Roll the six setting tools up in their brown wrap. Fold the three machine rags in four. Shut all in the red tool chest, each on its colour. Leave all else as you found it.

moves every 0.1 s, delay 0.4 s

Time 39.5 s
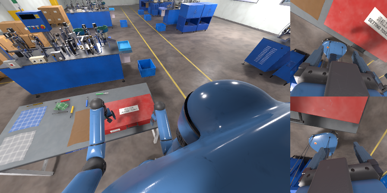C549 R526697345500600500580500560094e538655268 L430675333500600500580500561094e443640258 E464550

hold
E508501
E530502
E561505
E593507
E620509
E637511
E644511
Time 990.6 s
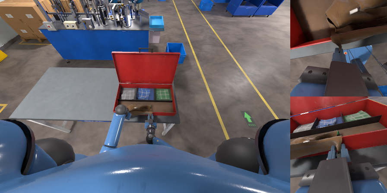C558 R513708331502537593600500498019e571650235 L462705324500599514592506460002e447652237 E500558

R500500503
hold
hold
R500500502
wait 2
R500500503
hold
R500500502
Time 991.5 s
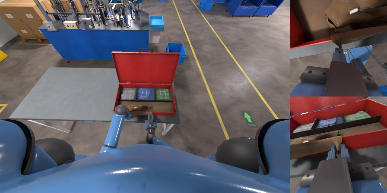C558 R513708332502537593600500498019e571650235 L462705324500599514592506460002e447652237 E500558

hold
hold
R500500503
hold
R500500502
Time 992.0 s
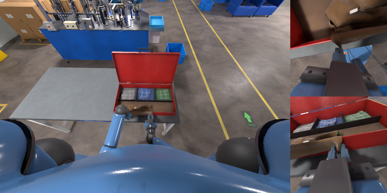C558 R513708332502537593600500498019e571650235 L462705324500599514592506460002e447652237 E500558

hold
hold
R500500503
hold
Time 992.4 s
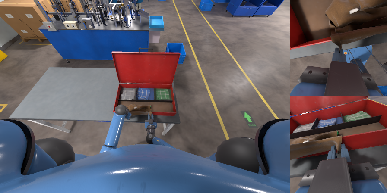C558 R513708332502537593600500498019e571650235 L462705324500599514592506460002e447652237 E500558

R500500502
hold
hold
R500500503
hold
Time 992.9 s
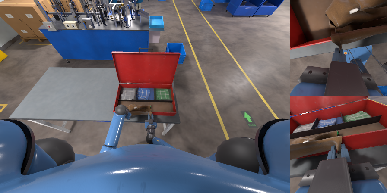C558 R513708332502537593600500498019e571650235 L462705324500599514592506460002e447652237 E500558

R500500502
hold
hold
R500500503
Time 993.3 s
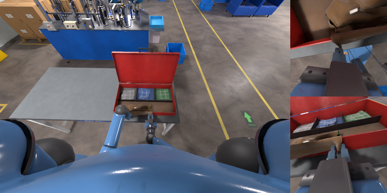C558 R513708332502537593600500498019e571650235 L462705324500599514592506460002e447652237 E500558

hold
R500500502
hold
hold
R500500503
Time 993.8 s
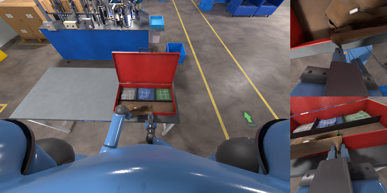C558 R513708332502537593600500498019e571650235 L462705324500599514592506460002e447652237 E500558

hold
R500500502
hold
hold
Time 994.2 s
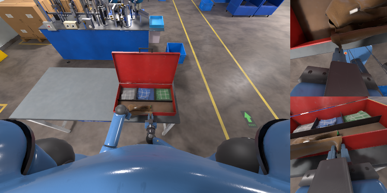C558 R513708331502537593600500498019e571650235 L462705324500599514592506460002e447652237 E500558

R500500503
hold
R500500502
hold
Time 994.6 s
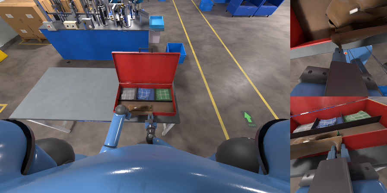C558 R513708331502537593600500498019e571650235 L462705324500599514592506460002e447652237 E500558

R500500503500500500495
hold
hold
R500500502
hold
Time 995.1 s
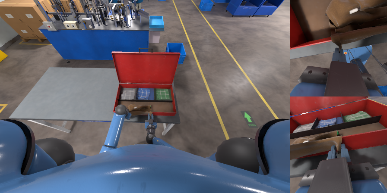C558 R513708332502537593600500498019e571650235 L462705324500599514592506460002e447652237 E500558

hold
R500500503500500500496
hold
R501500502500501501497
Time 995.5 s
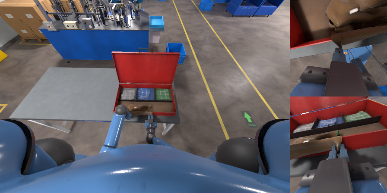C558 R513708332501537593600500499014e571650235 L462705324500599514592506460002e447652237 E500558

hold
R501500502500500500505
R501500503
hold
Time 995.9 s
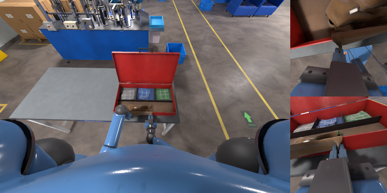C558 R513708332501537593600500499005e571650235 L462705324500599514592506460002e447652237 E500558

R501500502
R500500502500501500497
hold
hold
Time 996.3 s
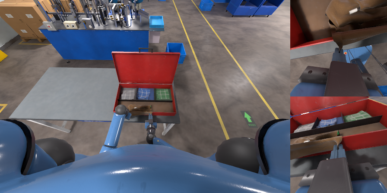C558 R513708332501537593600500499009e571650235 L462705324500599514592506460002e447652237 E500558

hold
R501500503500500500497
hold
R501500502
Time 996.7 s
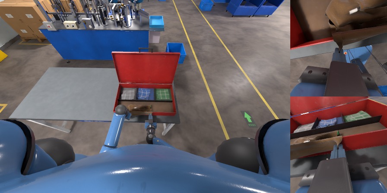C558 R513708331501537593600500499005e571650235 L462705324500599514592506460002e447652237 E500558

hold
hold
hold
hold
hold
